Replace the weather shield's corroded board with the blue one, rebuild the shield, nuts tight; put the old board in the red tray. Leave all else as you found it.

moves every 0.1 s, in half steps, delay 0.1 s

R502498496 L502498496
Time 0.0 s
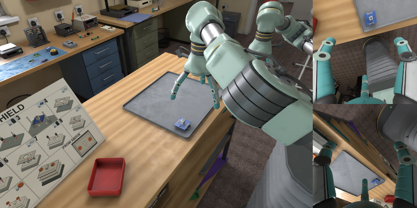C538 R602615448500600500462500408142t500418647i571541647m429541647e657586480 L531599391500600500538500592142t500582647i571459647m429459647e544550322

E510500
E534501
R500496498 E569501
E602502
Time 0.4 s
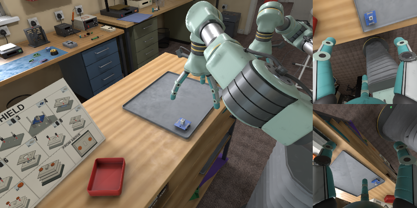C538 R602615448500600500462500408142t500418647i571541647m429541647e657586480 L531599391500600500538500592142t500582647i571459647m429459647e544550322

E624503
E630503
E618503
E589502
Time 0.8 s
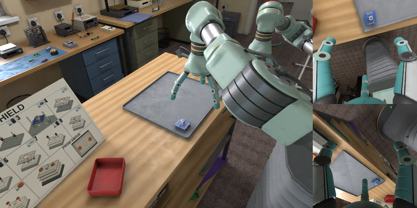C538 R602615448500600500462500408142t500418647i571541647m429541647e657586480 L531599391500600500538500592142t500582647i571459647m429459647e544550322

hold
hold
hold
hold
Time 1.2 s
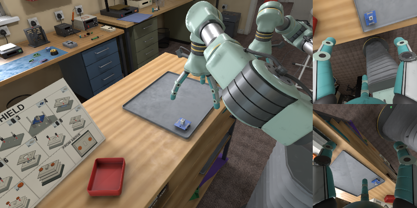C538 R602615448500600500462500408142t500418647i571541647m429541647e657586480 L531599391500600500538500592142t500582647i571459647m429459647e544550322

hold
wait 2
B502499498
B510495490
B522489477
